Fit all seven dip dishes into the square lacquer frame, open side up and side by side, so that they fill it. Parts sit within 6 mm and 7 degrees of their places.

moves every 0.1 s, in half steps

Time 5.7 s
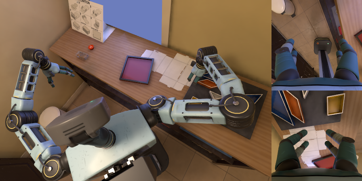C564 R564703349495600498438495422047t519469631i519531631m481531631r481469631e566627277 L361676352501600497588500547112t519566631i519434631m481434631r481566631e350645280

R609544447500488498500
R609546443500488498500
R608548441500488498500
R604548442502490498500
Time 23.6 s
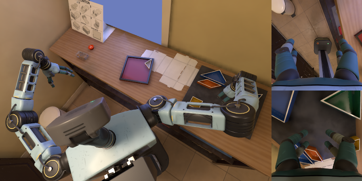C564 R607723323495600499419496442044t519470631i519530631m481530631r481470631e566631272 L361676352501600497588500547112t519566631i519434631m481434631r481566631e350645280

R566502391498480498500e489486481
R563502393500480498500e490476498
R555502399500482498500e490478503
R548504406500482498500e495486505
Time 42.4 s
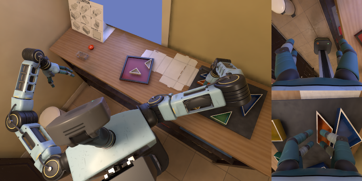C564 R588729353503600503553496585016t519484631i519516631m481516631r481484631e566625295 L361676352501600497588500547112t519566631i519434631m481434631r481566631e350645280

R502522500
R502524500
R500524498
R500522498
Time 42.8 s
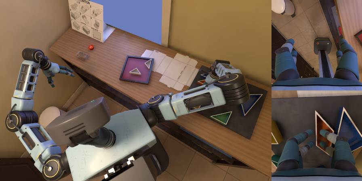C564 R588733353503600503553496585016t519484631i519516631m481516631r481484631e567627297 L361676352501600497588500547112t519566631i519434631m481434631r481566631e350645280

R500516498
R500510498
hold
hold
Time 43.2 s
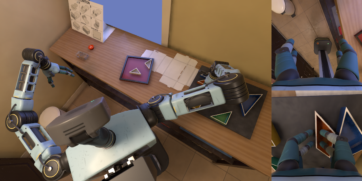C564 R588735353503600503553496585016t519484631i519516631m481516631r481484631e567629298 L361676352501600497588500547112t519566631i519434631m481434631r481566631e350645280

hold
Rt500506500i500496500m500496500r500504500
hold
Rt500506499i500496500m500495500r500505500
Rt500506499i500496500m500495500r500505500
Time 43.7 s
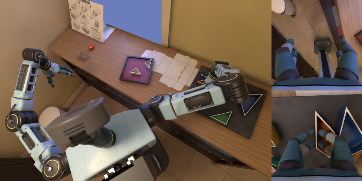C564 R588735353503600503553496585005t519490631i519512631m481512631r481488631e567629298 L361676352501600497588500547112t519566631i519434631m481434631r481566631e350645280

Rt500505500i500496500m500495500r500505500
Rt500504500i500496500m500495500r500505500
Rt500499500i500501500m500501500r500505500
Rt500507497i500490496m500490496r500509496
Rt500519489i500472483m500472483r500526483
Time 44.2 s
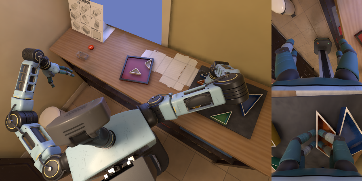C564 R588735353503600503553496585000t519493631i519509631m481509631r481493631e567629298 L361676352501600497588500547112t519566631i519434631m481434631r481566631e350645280

Rt500529480i500460468m500459467r500538468
Rt500530478i500458463m500457462r500540463
Ri500459464r500540464
Rm500458463
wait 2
R499492496
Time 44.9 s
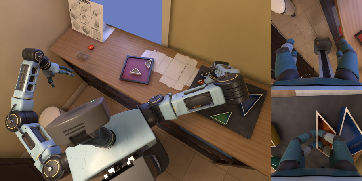C564 R588735353503600503553496585000t519495630i519508630m481508631r481494630e567629298 L361676352501600497588500547112t519566631i519434631m481434631r481566631e350645280

R499486496
R499476496
R498466498
R496460499
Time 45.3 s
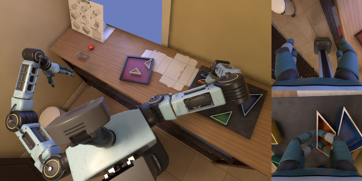C564 R589732353503600503553496585000t519495630i519508630m481508631r481494630e567627297 L361676352501600497588500547112t519566631i519434631m481434631r481566631e350645280

R496458499
R495462497
R495470497
R495480497
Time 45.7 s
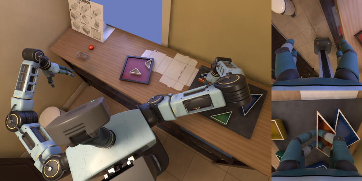C564 R588726353503600503553496585000t519495630i519508630m481508631r481494630e566624294 L361676352501600497588500547112t519566631i519434631m481434631r481566631e350645280

Rt500528480
hold
hold
R494494501
R485492506500498500500
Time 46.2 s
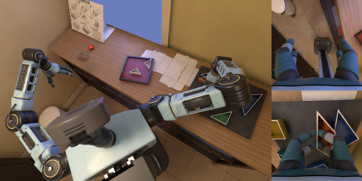C564 R587725353503600503553496585000t519495630i519508630m481508631r481494630e565623294 L361676352501600497588500547112t519566631i519434631m481434631r481566631e350645280

R470490515
R457490521500496498500
R444490529502494498500
R433492537502494500500
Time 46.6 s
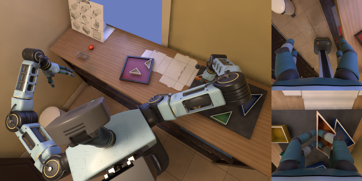C564 R581723357504600503551496586000t519495630i519508630m481508631r481494630e565622296 L361676352501600497588500547112t519566631i519434631m481434631r481566631e350645280

R417492541502492500500
R406492545502492500500
R392492547502490500500
R384492546502490500500e498512539
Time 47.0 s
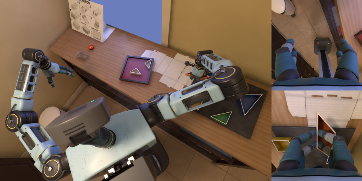C564 R566722365504600503547495588000t519495630i519508630m481508631r481494630e563621301 L361676352501600497588500547112t519566631i519434631m481434631r481566631e350645280

R377494545502490500500
R377494541502490500500
R376496537502492502500
R376498533502490502500
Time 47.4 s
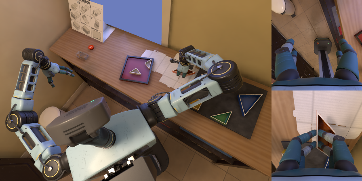C564 R545722373505600504542494591000t519495630i519508630m481508631r481494630e563624309 L361676352501600497588500547112t519566631i519434631m481434631r481566631e350645280

R375500531502490502500
R377502527502490500500
R376502523502492500500
R377502519502492500500
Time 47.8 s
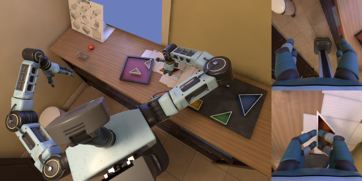C564 R524722378505600505536494593000t519495630i519508630m481508631r481494630e563633319 L361676352501600497588500547112t519566631i519434631m481434631r481566631e350645280

R375502515502490502500
R375500513504490501500
R372500509504490501500e461684561
R372500507504492501500t500527481m500458462e432682561
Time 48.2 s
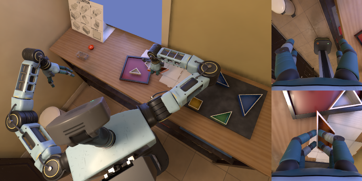C564 R503723381505600506531493595000t519495630i519508630m481508631r481494630e561657330 L361676352501600497588500547112t519566631i519434631m481434631r481566631e350645280

R369500502502490500500
R366502496502490500500
R369502492502490500500
R375504489504490499500e398558548
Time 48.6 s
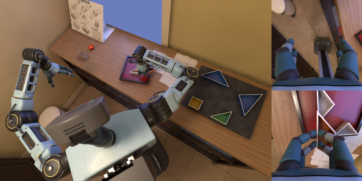C564 R481723381504600507526492596000t519495630i519508630m481508631r481494630e545681340 L361676352501600497588500547112t519566631i519434631m481434631r481566631e350645280

R389506487504490499500e411530542
R403508486502492500500e427510537
R421508488502494502500e442498531
R438506489502494502500
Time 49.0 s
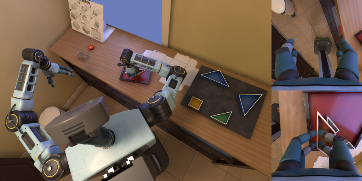C564 R463725380505600508521491597000t519495630i519508630m481508631r481494630e531684346 L361676352501600497588500547112t519566631i519434631m481434631r481566631e350645280

R454506491
R466504489
R478504491
R489502494
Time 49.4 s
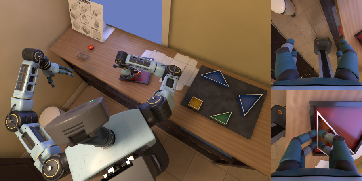C564 R456726378504600509520490598000t519495630i519508630m481508631r481494630e526685348 L361676352501600497588500547112t519566631i519434631m481434631r481566631e350645280

hold
R498500498500498500500
hold
R500498498
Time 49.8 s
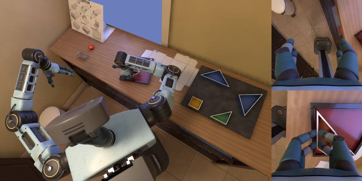C564 R455726378504600509519491598000t519495630i519508630m481508631r481494630e525685348 L361676352501600497588500547112t519566631i519434631m481434631r481566631e350645280

hold
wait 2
R499502496504502499500
R499506496506502501500
R499510494
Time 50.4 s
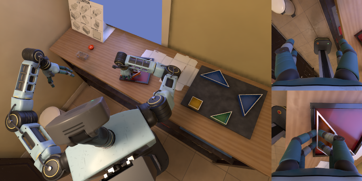C564 R455727378504599510519489597000t519495630i519508630m481508631r481494630e525685348 L361676352501600497588500547112t519566631i519434631m481434631r481566631e350645280

R501514496504500499500
R501520496t500527482i500458463m500458461r500540463
R502524498502500500500
R500524498
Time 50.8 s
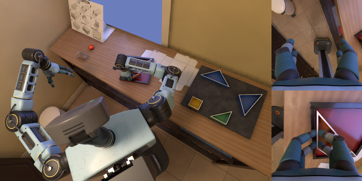C564 R455730378505599512519488597000t519495630i519508630m481508631r481494630e526686347 L361676352501600497588500547112t519566631i519434631m481434631r481566631e350645280

R500520498
R500514498
R500510498
hold
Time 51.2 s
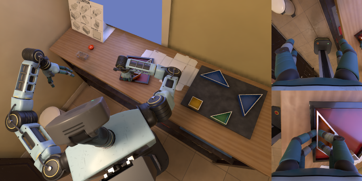C564 R455733378504599512520487597000t519495630i519508630m481508631r481494630e526687347 L361676352501600497588500547112t519566631i519434631m481434631r481566631e350645280

hold
hold
hold
R499502496
R501506496
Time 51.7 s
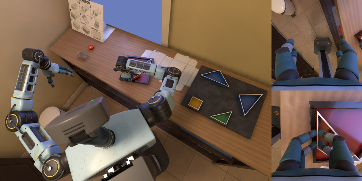C564 R455734378504599512520487597000t519495630i519508630m481508631r481494630e526687347 L361676352501600497588500547112t519566631i519434631m481434631r481566631e350645280

R502508498
R502506498
R500504498
R500504498
hold
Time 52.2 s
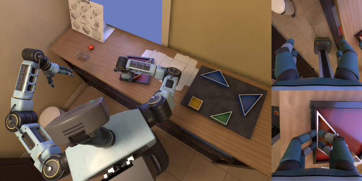C564 R455735378504599512520487597000t519495630i519508630m481508631r481495630e526688346 L361676352501600497588500547112t519566631i519434631m481434631r481566631e350645280

hold
Rt500514493i500475485m500474484r500523485
Rt500499500i500499500m500501500r500500501
Rt500498500i500502500m500502500r500498500
Rt500496500i500503500m500503500r500496500
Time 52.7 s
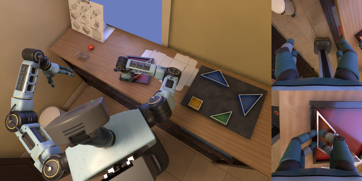C564 R455735378504599512520487597001t519493630i519511631m481511631r481494630e526688347 L361676352501600497588500547112t519566631i519434631m481434631r481566631e350645280

Rt500493500i500505499m500504499r500492500
Rt500491501i500505499m500504499r500490501
Rt500490502i500503500m500503500r500489502
R501504496t500491502i500500501m500501500r500490502
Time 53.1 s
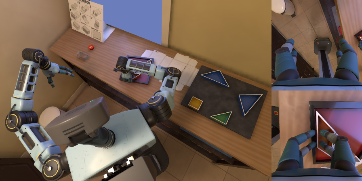C564 R455735378504599512520487597011t519488629i519516630m481515631r481488629e526688347 L361676352501600497588500547112t519566631i519434631m481434631r481566631e350645280

R501504496t500492503r500491503
Rt500499501i500496499m500496499r500500501
Rt500506498i500489495m500488495r500510497
Rt500511496i500482492m500481492r500518493
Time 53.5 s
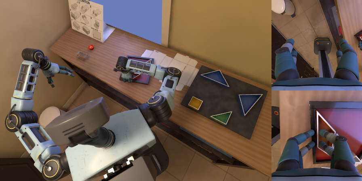C564 R455735378504599512520487597008t519488630i519512630m481512630r481488629e526688346 L361676352501600497588500547112t519566631i519434631m481434631r481566631e350645280

Rt500508497i500487494m500487494r500514494
Rt500493503i500507503m500508503r500492503
R502500498t500491504i500509504m500510504r500491504
R502492498t500490504i500510504m500510504r500490504
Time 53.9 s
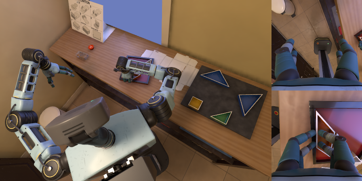C564 R455735378504599512520487597007t519489629i519512630m481512630r481490629e526688346 L361676352501600497588500547112t519566631i519434631m481434631r481566631e350645280

R502484498t500491503i500504501m500504501r500490503
R502468498t500492503m500500499
R502456500500502500500t500499500i500499499m500498499r500498500
R504462499t500503499m500499500r500502500
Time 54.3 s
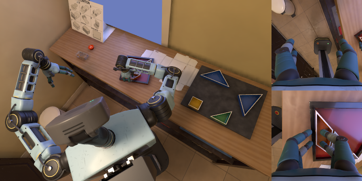C564 R455731378504599512520487597019t519481633i519516631m481516631r481481632e526686347 L361676352501600497588500547112t519566631i519434631m481434631r481566631e350645280

Rt500504498r500504499
Rt500503499i500499500
hold
hold
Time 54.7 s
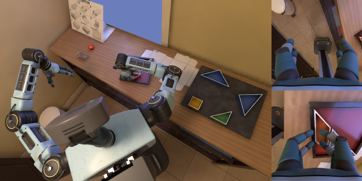C564 R456728378504599512520487597014t519485631i519515631m481515631r481485631e526685348 L361676352501600497588500547112t519566631i519434631m481434631r481566631e350645280

R526490500498510500500t500494500i500506500m500506500r500494500
R557482501496520503500t500482500i500518500m500518500r500482500
R588478505494530503500t500471500i500529500m500529500r500471500
R606480504493536505500t500466500i500535500m500535500r500465500
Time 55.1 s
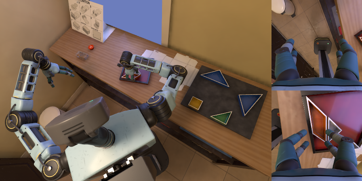C564 R465726379504599509532490594058t519462632i519536632m481536632r481464632e533683346 L361676352502600497588500547112t519566631i519434631m481434631r481566631e350645280

R618484506492540503500
R624486505492544503500t500488499i500515499
R628488503492544501500
R631490498492544501500m500502499
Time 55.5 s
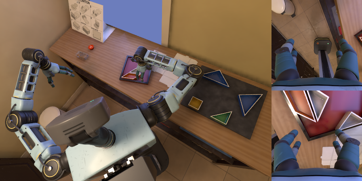C564 R487724380503600504555495583095t519444631i519555631m481556632r481444632e550673338 L361676352502600497588500547112t519566631i519434631m481434631r481566631e350645280

R633492494494542501500
R632496490498542500500
R630498488500542498500
R629498486500542498500
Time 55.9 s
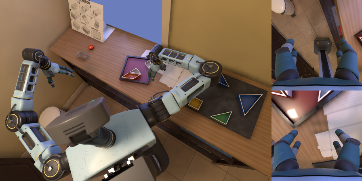C564 R510724378504600502574496567096t519444631i519556631m481556631r481444631e562651327 L361676352501600497588500547112t519566631i519434631m481434631r481566631e350645280

R629496484500542500500
R629494480500540500500
R628494477500540500500
R627494473500540498500
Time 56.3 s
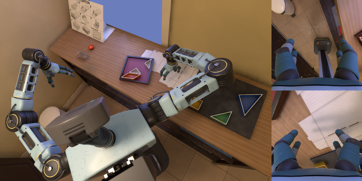C564 R532723375503600501588497548096t519444631i519556631m481556631r481444631e564632316 L361676352502600497588500547112t519566631i519434631m481434631r481566631e350645280

R627496471500540498500
R627494469500540498500
R624494467500538498500
R624494465500538498500
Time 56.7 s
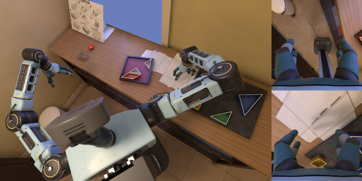C564 R554723370504600500597496526096t519444631i519556631m481556631r481444631e564625307 L361676352502600497588500547112t519566631i519434631m481434631r481566631e350645280

R624496461500538498500
R623498455500540498500
R622498453500538498500
R622500449500538498500
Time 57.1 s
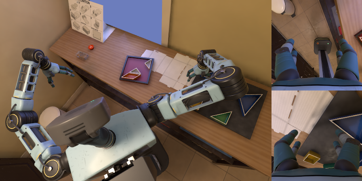C564 R575722363503600499600497503096t519444631i519556631m481556631r481444631e564622301 L361676352501600497588500547112t519566631i519434631m481434631r481566631e350645280

R620500449500538498500
R617502446500538500500
R619500444500538498500
R618500440500538498500
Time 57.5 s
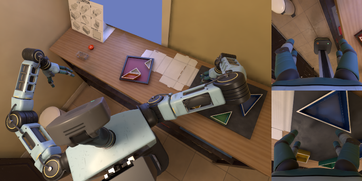C564 R595723354503600498598497480096t519444631i519556631m481556631r481444631e566624296 L361676352501600497588500547112t519566631i519434631m481434631r481566631e350645280

R616502436500538498500
R611502435500540498500
R609504431500538498500
R607504431500538498500
